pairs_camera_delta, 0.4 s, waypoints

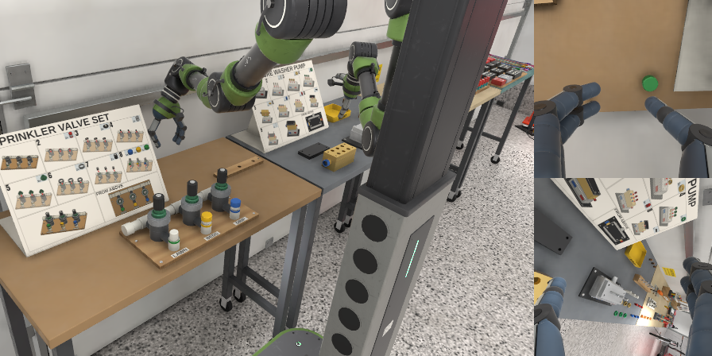R 272 -302 1654, -15 11 98, 2 -99 12, 126, tips 0 -75 146, 12 74 147, -12 74 147. L -328 -121 1485, -9 86 51, -78 26 -57, 50, tips 0 34 145, 12 -33 147, -12 -33 146. Camera 792, 11 -86 -50

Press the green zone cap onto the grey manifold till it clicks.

R: position x=+0 y=-2 z=+0 rotation rx=+0.5 ry=+0.2 rz=-0.2 index index_x=+0 index_y=+0 index_z=+0 middle middle_x=+0 middle_y=+0 middle_z=+0 | L: position x=-13 y=-3 z=+12 rotation rx=+0.1 ry=-1.1 rz=-0.7 grip=+1 thumb thumb_x=+0 thumb_y=+1 thumb_z=+0 index index_x=+0 index_y=+0 index_z=+0 middle middle_x=+0 middle_y=+0 middle_z=+0
